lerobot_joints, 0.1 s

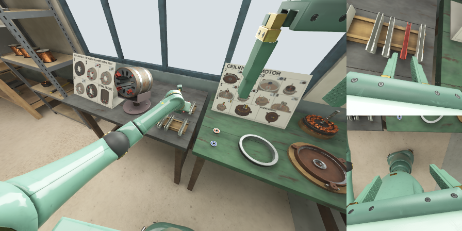R joints 137 35 -80 110 -97 135 -145, 324 -128 437, 0 0 -100, 0 -100 0, 110. L joints 59 3 -46 64 38 -74 48, 698 40 64, 65 -16 -74, -24 -97 0, 30. Torso joints 311. Base. Camera 157 13 529, 70 12 -70, 16 -99 0
{"right_j1.pos": 137.2, "right_j2.pos": 34.8, "right_j3.pos": -79.6, "right_j4.pos": 110.4, "right_j5.pos": -97.3, "right_j6.pos": 135.2, "right_j7.pos": -145.3, "right_grip.pos": 100, "left_j1.pos": 59.1, "left_j2.pos": 3.4, "left_j3.pos": -45.5, "left_j4.pos": 63.8, "left_j5.pos": 38.4, "left_j6.pos": -73.6, "left_j7.pos": 47.9, "left_grip.pos": 28, "t1.pos": 310.5, "forward.pos": 0.0, "left.pos": 0.0, "turn_left.pos": 0.0}

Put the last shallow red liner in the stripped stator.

{"right_j1.pos": 137.2, "right_j2.pos": 34.8, "right_j3.pos": -79.6, "right_j4.pos": 110.4, "right_j5.pos": -97.3, "right_j6.pos": 135.2, "right_j7.pos": -145.3, "right_grip.pos": 100, "left_j1.pos": 59.7, "left_j2.pos": 2.5, "left_j3.pos": -46.2, "left_j4.pos": 59.6, "left_j5.pos": 37.5, "left_j6.pos": -69.7, "left_j7.pos": 45.9, "left_grip.pos": 28, "t1.pos": 310.5, "forward.pos": -0.1, "left.pos": 0.0, "turn_left.pos": 0.0}
